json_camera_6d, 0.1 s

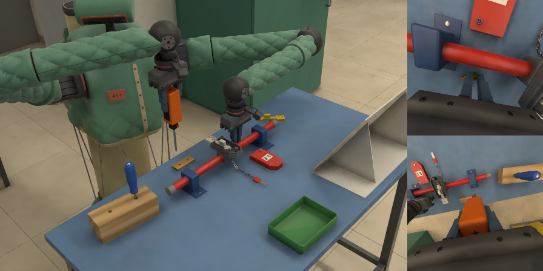R -95 -92 1352, 5 83 56, -71 42 -56, 42. L 116 20 1649, 5 83 56, -71 42 -57, 12. Base. Camera 959, -5 -83 -56
{"right": {"position": [-0.095, -0.092, 1.352], "rotation": [0.705, 0.372, -0.604, -0.708, 0.424, -0.565], "gripper": 0.042}, "left": {"position": [0.116, 0.020, 1.649], "rotation": [0.703, 0.369, -0.608, -0.709, 0.421, -0.565], "gripper": 0.012}, "base": [0.000, 0.000, 0.000]}

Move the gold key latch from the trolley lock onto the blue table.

{"right": {"position": [-0.095, -0.093, 1.351], "rotation": [0.705, 0.372, -0.604, -0.708, 0.424, -0.565], "gripper": 0.032}, "left": {"position": [0.116, 0.021, 1.649], "rotation": [0.703, 0.370, -0.607, -0.709, 0.421, -0.566], "gripper": 0.027}, "base": [0.000, 0.000, 0.000]}
